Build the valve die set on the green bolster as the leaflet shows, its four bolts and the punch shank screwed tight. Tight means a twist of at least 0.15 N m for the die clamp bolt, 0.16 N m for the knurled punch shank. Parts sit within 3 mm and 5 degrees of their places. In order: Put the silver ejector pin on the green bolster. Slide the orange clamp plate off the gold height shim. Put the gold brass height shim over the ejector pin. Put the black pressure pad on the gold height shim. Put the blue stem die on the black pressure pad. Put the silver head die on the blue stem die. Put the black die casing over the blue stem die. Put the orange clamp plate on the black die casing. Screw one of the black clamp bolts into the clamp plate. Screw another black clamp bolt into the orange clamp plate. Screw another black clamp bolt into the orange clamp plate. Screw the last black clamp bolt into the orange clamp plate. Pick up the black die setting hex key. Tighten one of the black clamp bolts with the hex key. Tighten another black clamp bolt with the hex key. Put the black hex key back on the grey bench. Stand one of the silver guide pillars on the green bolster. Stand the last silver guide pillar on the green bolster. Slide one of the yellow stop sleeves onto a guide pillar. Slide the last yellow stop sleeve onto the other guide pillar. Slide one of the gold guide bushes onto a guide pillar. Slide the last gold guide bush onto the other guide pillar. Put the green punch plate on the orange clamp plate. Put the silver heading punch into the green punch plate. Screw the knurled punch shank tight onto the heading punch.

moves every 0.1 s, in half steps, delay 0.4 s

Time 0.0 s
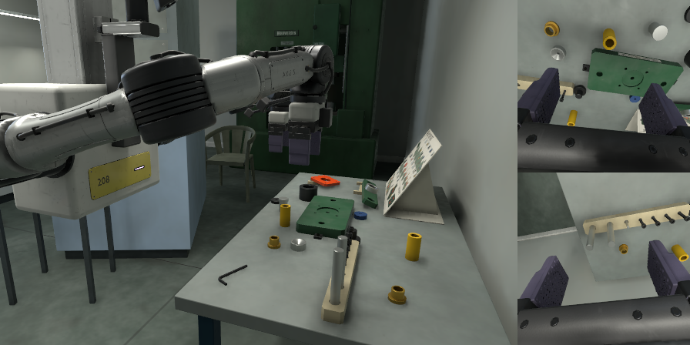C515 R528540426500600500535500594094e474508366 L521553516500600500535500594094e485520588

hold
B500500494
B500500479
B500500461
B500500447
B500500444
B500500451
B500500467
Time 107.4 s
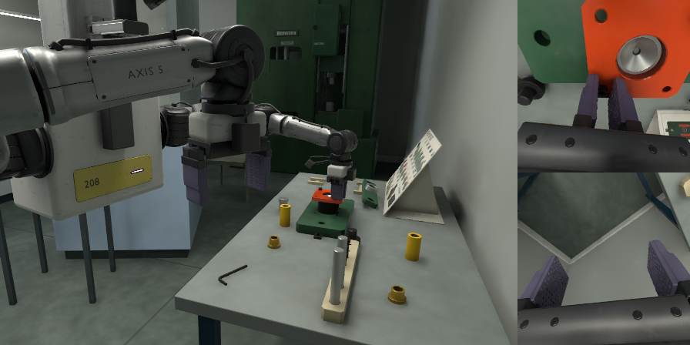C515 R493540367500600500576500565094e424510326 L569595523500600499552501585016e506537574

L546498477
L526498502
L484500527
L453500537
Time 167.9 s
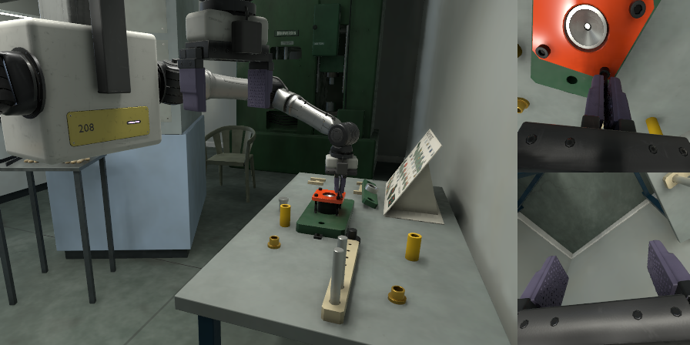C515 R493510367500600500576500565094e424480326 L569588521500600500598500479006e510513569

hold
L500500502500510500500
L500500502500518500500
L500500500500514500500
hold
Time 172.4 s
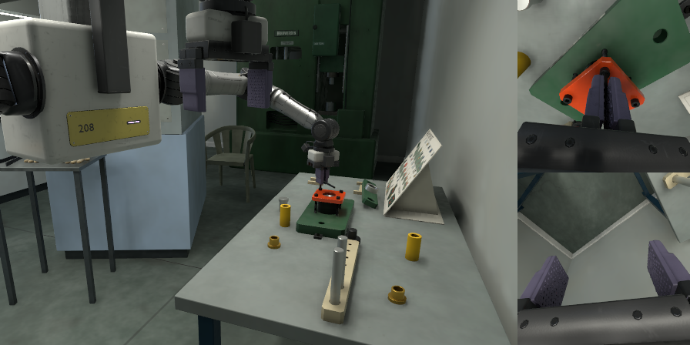C515 R493510367500600500576500565094e424480326 L559588544500600500596500529006e496507582

L498500500500536500500
L498500500500536500500
L498500500500534500500
L498500500500536500500
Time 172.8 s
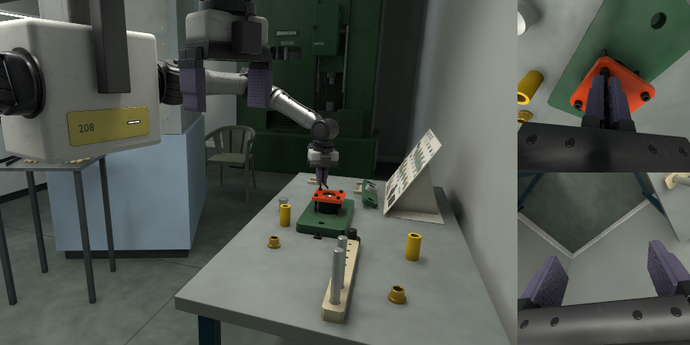C515 R493510367500600500576500565094e424480326 L559588544500600500600500500006e496507582

L498500500500536500500
L498500500500536500500
L498500500500534500500
L498500500500536500500
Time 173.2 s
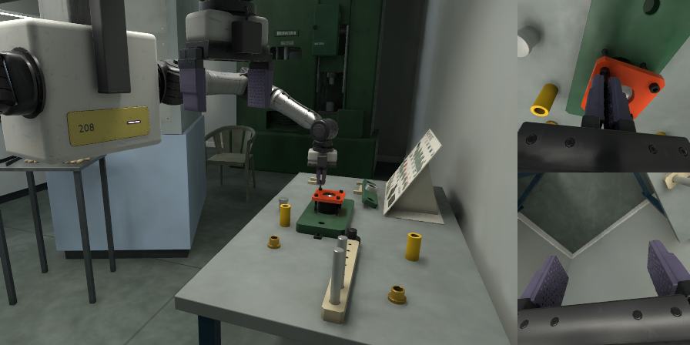C515 R493510367500600500576500565094e424480326 L559588544500600500597500478006e496507582

L498500502498536500500
L498500502498536500500
L498500502500536500500
L498500502500536500500
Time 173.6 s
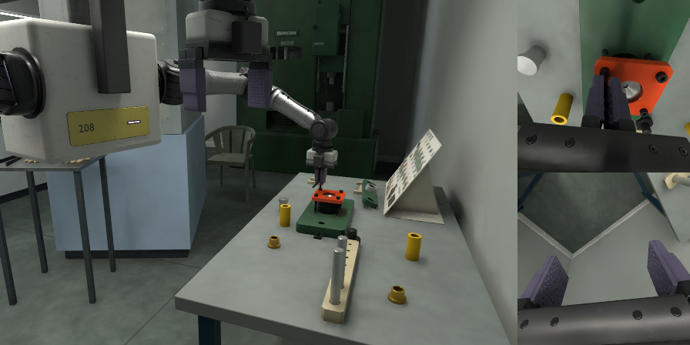C515 R493510367500600500576500565094e424480326 L558588544500600501588500453006e495507582

L500500502500536500500
L500500502500536500500
L500500502500536500500
L500500502500536500500
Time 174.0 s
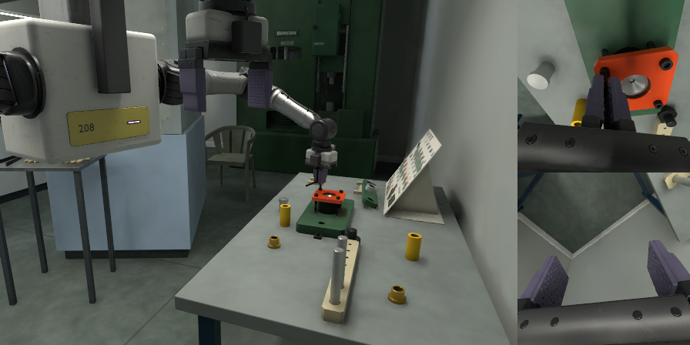C515 R493510367500600500576500565094e424480326 L558588544500600500571500430006e495506583

L500500502500534500500
L500500502500526500500
L500500502500518500500
L500500500500514500500
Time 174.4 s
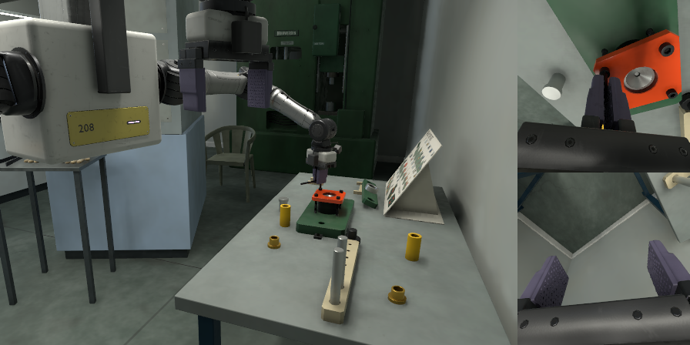C515 R493510367500600500576500565094e424480326 L558588544500600500553500416006e495506583

L500500500500512500500
L500500500500514500500
L500500502500516500500
L500500502500522500500
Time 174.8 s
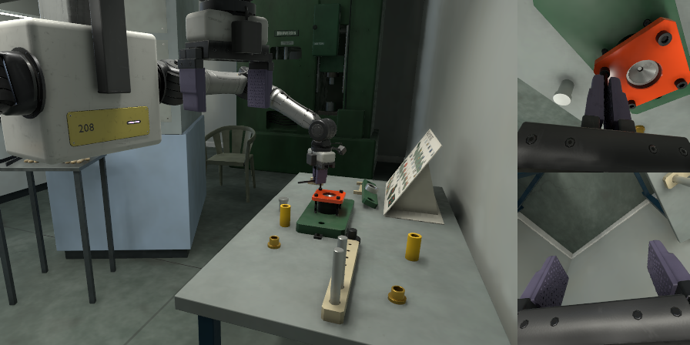C515 R493510367500600500576500565094e424480326 L558588545500600500538500407006e495506583

L500500502498530500500
L500500502498526500500
L500500502500518500500
L500500502500514500500
